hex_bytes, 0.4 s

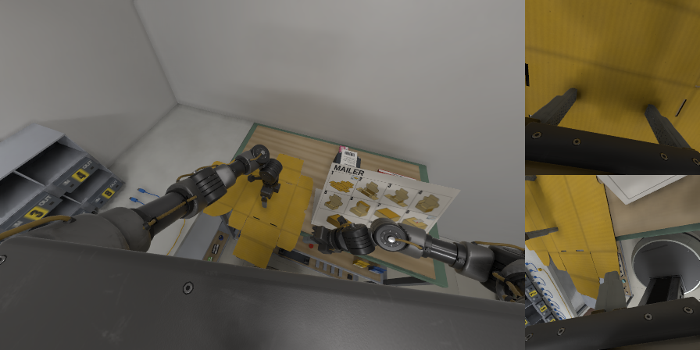R 173 713 173, -54 82 19, 76 57 -30, 0. L 33 763 395, 0 100 0, 38 0 93, 109. Base. Head 7 56. Camera 787, 0 83 56, 100 0 0

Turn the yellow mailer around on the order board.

800800800800800800FF77FC79C80C80A8057FD000800800800800800
